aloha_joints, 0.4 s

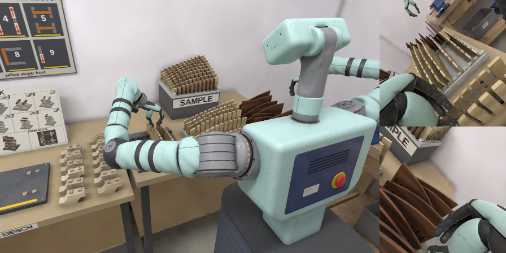R joints 78 115 -68 120 106 -59 48, 448 -418 209, 0 0 -100, 100 0 0, 14, tips 12 26 104, 17 52 105, 3 52 105. L joints 55 55 -21 82 135 -110 -20, 532 255 133, 1 -4 -100, -7 100 -4, 14, tips 13 -26 104, 17 -53 105, 4 -53 105. Torso joints 230. Base. Camera -317 493 658, 77 -36 -52, -40 -91 4
[0.962, 0.963, -0.369, 1.439, 2.363, -1.928, -0.353, 0.17, 0.013, -0.026, 0.104, 0.017, -0.053, 0.105, 0.004, -0.053, 0.105, 1.360, 2.008, -1.191, 2.088, 1.851, -1.031, 0.830, 0.17, 0.012, 0.026, 0.104, 0.017, 0.052, 0.105, 0.003, 0.052, 0.105, 0.230, 0.000, 0.000, 0.000]

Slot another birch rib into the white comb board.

[0.961, 0.961, -0.372, 1.432, 2.373, -1.940, -0.366, 0.18, 0.013, -0.026, 0.105, 0.018, -0.052, 0.106, 0.004, -0.052, 0.105, 1.360, 2.008, -1.191, 2.088, 1.851, -1.031, 0.829, 0.17, 0.012, 0.026, 0.104, 0.017, 0.052, 0.105, 0.003, 0.052, 0.105, 0.230, 0.000, 0.000, 0.000]
